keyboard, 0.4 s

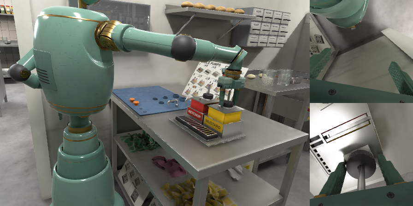R 346 283 899, 0 100 0, 95 0 32, 60. L -532 561 1263, -1 100 2, -99 -1 17, 110. Base. Camera 1271, 2 32 95, 100 -5 0

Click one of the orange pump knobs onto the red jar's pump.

R> a4 r23 w1
